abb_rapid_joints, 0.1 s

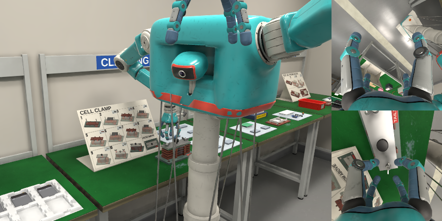R joints -12 74 -111 129 143 62 -101, -143 -354 127, 0 0 -100, 84 54 0, 47, tips 0 -30 123, 31 0 123, 0 30 123, -31 0 123. L joints 87 73 -51 96 -73 115 -42, 427 336 615, 0 0 -100, 0 -100 0, 126, tips 0 73 123, 73 0 123, 0 -73 123, -73 0 123. Torso joints 682. Base. Camera 778 636 614, -65 -72 -25, -75 67 2
T_ROB_R: MoveAbsJ [-12.2,74.2,-111.1,128.7,143.3,62.1,-100.5], vmax, fine, tool0;
T_ROB_R: g_MoveTo 47.2;
T_ROB_R: Set_thumb [0.0,-30.3,122.8];
T_ROB_R: Set_index [30.7,0.0,122.8];
T_ROB_R: Set_middle [0.0,30.2,122.8];
T_ROB_R: Set_ring [-30.8,0.0,123.1];
T_ROB_L: MoveAbsJ [87.3,73.2,-50.9,96.2,-72.8,114.8,-42.0], vmax, fine, tool0;
T_ROB_L: g_MoveTo 126.1;
T_ROB_L: Set_thumb [0.0,72.7,123.1];
T_ROB_L: Set_index [72.8,0.0,123.1];
T_ROB_L: Set_middle [0.0,-72.8,123.1];
T_ROB_L: Set_ring [-72.8,0.0,123.1];
Set_torso [682.0];
Set_base [0.0,0.0,0.0];

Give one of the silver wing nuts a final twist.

T_ROB_R: MoveAbsJ [-10.7,72.9,-109.6,127.2,146.4,61.1,-99.5], vmax, fine, tool0;
T_ROB_R: g_MoveTo 47.0;
T_ROB_R: Set_thumb [0.0,-30.4,122.8];
T_ROB_R: Set_index [30.6,0.0,122.8];
T_ROB_R: Set_middle [0.0,30.3,122.8];
T_ROB_R: Set_ring [-30.9,0.0,123.0];
T_ROB_L: MoveAbsJ [87.3,73.3,-50.9,96.3,-72.8,114.8,-41.9], vmax, fine, tool0;
Set_base [0.1,-0.1,0.0];
